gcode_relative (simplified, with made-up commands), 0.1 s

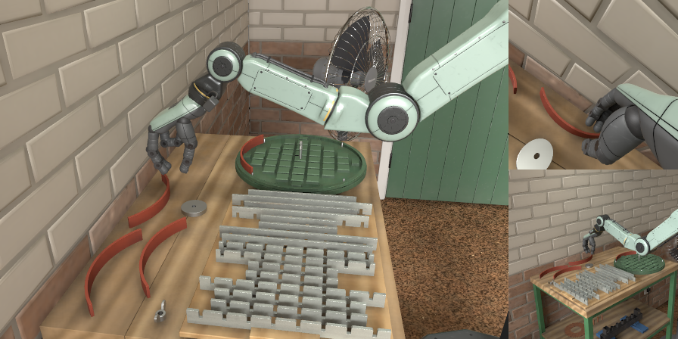R 802 -213 66, 0 0 -100, 95 -32 0, 23, tips 19 35 148, 31 77 150, 8 77 150, -14 48 79. Base. Camera 776 733 514, -14 -88 -44, -99 16 -1

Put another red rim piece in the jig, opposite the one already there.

G91 G1 X6.9 Y6.9 Z-6.5 A0.0 B0.0 C0.0 S23.1
